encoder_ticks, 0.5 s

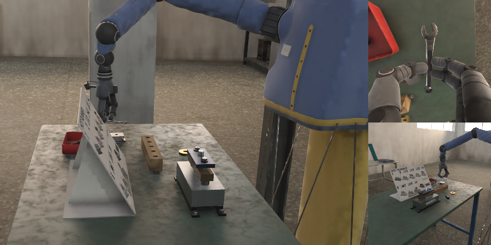R joints 111 45 -129 100 -68 10 -95, 758 -394 66, -5 -6 -100, -55 -83 8, 6, tips 0 -15 158, 15 13 161, -15 13 161. Torso joints 725. Base. Camera 1184 1356 604, -39 -88 -29, -92 39 5
3306,2565,579,3184,1269,2159,963,6,0,-15,158,15,13,161,-15,13,161,725,0,0,2048

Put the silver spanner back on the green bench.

3242,2639,610,3123,1271,2094,587,0,0,-11,156,15,7,157,-15,11,160,725,0,0,2048
